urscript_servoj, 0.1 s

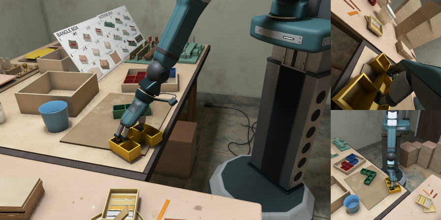R joints 1 71 77 -6 -23, 723 -6 33, 4 -23 -97, 95 30 -3, 47, tips 15 14 124, 21 76 125, 4 76 125. Torso joints 749. Base. Camera 982 706 555, -42 -76 -49, -87 50 -3
servoj([0.0100, 1.2441, 1.3468, -0.0990, -0.3927])
rq_move(130)
set_thumb([0.015, 0.014, 0.124])
set_index([0.021, 0.076, 0.125])
set_middle([0.004, 0.076, 0.125])
set_torso([0.749])
set_base([0.000, 0.000, 0.0000])

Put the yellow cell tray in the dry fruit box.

servoj([0.0102, 1.2126, 1.3710, -0.0922, -0.3930])
rq_move(170)
set_thumb([0.019, 0.058, 0.109])
set_index([0.020, 0.048, 0.116])
set_middle([0.004, 0.060, 0.120])
set_base([0.000, 0.000, 0.0002])
